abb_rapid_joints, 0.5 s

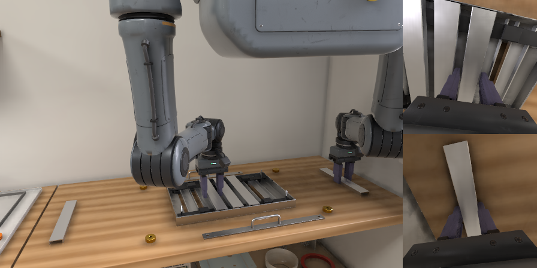R joints 1 1 26 86 -2 -87 -26, 399 -422 14, 0 0 -100, -4 100 0, 33. L joints -2 1 -25 93 -14 -90 41, 371 71 33, 0 0 -100, -5 100 0, 40. Torso joints 728. Base. Camera -473 260 458, 95 -18 -26, -19 -98 -3
T_ROB_R: MoveAbsJ [1.2,0.9,26.2,85.6,-2.3,-86.8,-26.3], vmax, fine, tool0;
T_ROB_R: g_MoveTo 33.3;
T_ROB_L: MoveAbsJ [-2.5,1.2,-25.0,93.1,-13.7,-90.3,41.4], vmax, fine, tool0;
T_ROB_L: g_MoveTo 40.3;
Set_torso [727.8];
Set_base [0.0,0.0,0.0];

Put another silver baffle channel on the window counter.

T_ROB_R: MoveAbsJ [1.2,0.8,26.4,85.3,-2.3,-86.6,-26.4], vmax, fine, tool0;
T_ROB_R: g_MoveTo 48.3;
T_ROB_L: MoveAbsJ [-2.5,1.2,-25.0,93.1,-13.7,-90.4,41.4], vmax, fine, tool0;
T_ROB_L: g_MoveTo 28.3;
Set_base [0.1,0.1,0.0];
